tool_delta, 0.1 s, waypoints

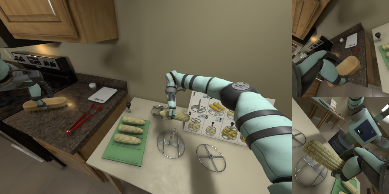R 138 398 371, -3 99 -14, -18 -14 -97, 30, tips 14 18 104, 20 60 105, 5 61 104. L -333 213 256, 0 100 0, 42 0 -91, 37, tips 12 -13 104, 17 -62 105, 3 -63 105. Base. Camera 1447, 0 60 80, 100 -1 0

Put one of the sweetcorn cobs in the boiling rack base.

R500501507500500498485t505539481i497473489m499486495 L500500500500500500486t503470492i500519495m500511496 B500500500
